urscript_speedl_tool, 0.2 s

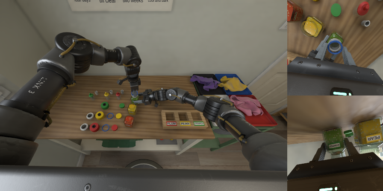R -53 633 471, -88 44 19, -21 0 -98, 58. L -65 564 475, 0 100 0, -21 0 98, 47. Base. Camera 680, 0 79 62, 100 0 0

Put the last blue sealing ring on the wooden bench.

speedl(in_tool([0.000, 0.000, 0.000, 0.00, 0.00, 0.00]), a=5) # right
rq_move(151) # right
speedl(in_tool([0.000, -0.003, -0.023, 0.00, 0.00, 0.00]), a=5) # left
rq_move(157) # left
set_base([0.000, 0.000, 0.00])
